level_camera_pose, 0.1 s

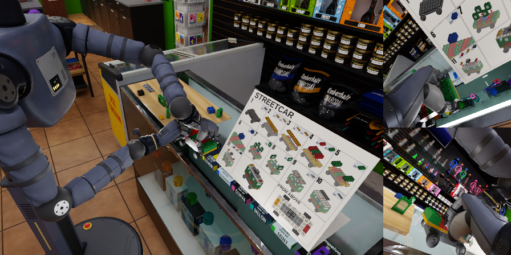R -10 610 829, 79 49 38, 44 -87 21, 0, tips 21 44 80, 17 50 125, 6 43 74, -10 40 66, -22 39 60. L 61 623 762, 1 100 0, -82 0 -58, 38, tips 15 -11 124, 13 -83 125, 7 -45 63, -10 -43 56, -22 -42 51. Base. Camera 674, 0 58 82, 100 0 0
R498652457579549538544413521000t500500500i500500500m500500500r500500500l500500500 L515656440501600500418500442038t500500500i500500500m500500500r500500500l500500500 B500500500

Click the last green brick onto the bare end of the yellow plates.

R498654457578550538545413522000t500501500i502491497 L516656440500600500418500442023t503461490i506538490
